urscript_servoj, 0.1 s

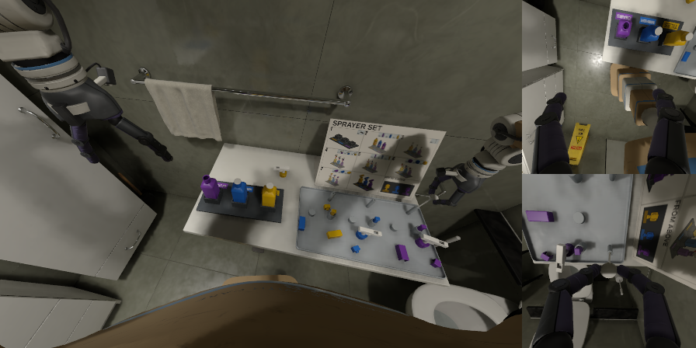R joints 88 52 -126 36 -63 29 95, 380 -628 149, 0 0 -100, 97 -24 0, 22, tips 0 -20 146, 0 19 147. L joints 146 31 -124 113 -71 42 -105, 343 255 426, 0 0 -100, 0 -100 0, 126, tips 0 75 146, 0 -74 147. Torso joints 624. Base. Camera 91 -5 685, 61 -2 -79, -3 -100 0
servoj([1.5283, 0.9133, -2.2057, 0.6243, -1.1073, 0.5076, 1.6563]) # right
rq_move(210) # right
set_thumb([0.000, -0.020, 0.146]) # right
set_index([0.000, 0.019, 0.147]) # right
servoj([2.5457, 0.5356, -2.1638, 1.9718, -1.2357, 0.7286, -1.8314]) # left
rq_move(0) # left
set_thumb([0.000, 0.075, 0.146]) # left
set_index([0.000, -0.074, 0.147]) # left
set_torso([0.624])
set_base([0.000, 0.000, 0.0000])

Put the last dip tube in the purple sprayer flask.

servoj([1.5426, 0.9194, -2.2037, 0.6352, -1.1193, 0.4993, 1.6528]) # right
rq_move(240) # right
set_thumb([0.000, -0.017, 0.146]) # right
set_index([0.000, 0.014, 0.146]) # right
